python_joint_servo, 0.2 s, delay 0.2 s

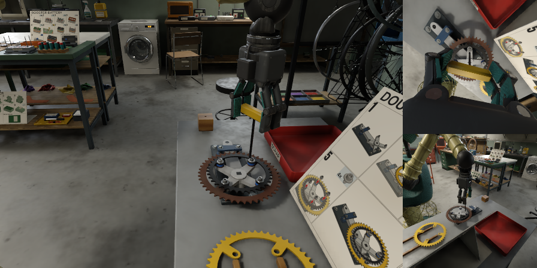R joints 145 -14 -57 108 40 -67 137, 579 -536 1068, 0 0 -100, -41 -91 0, 79. Torso joints 504. Base. Camera 75 -714 1312, 74 47 -48, 53 -85 0
arm.servo_j([2.523, -0.243, -1.002, 1.885, 0.698, -1.178, 2.390])
arm.gripper.move(0.079)
torso.move(0.504)
base.move(0.000, 0.000, 0.000)

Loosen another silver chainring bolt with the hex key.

arm.servo_j([2.510, -0.233, -0.993, 1.868, 0.703, -1.174, 2.391])
arm.gripper.move(0.069)
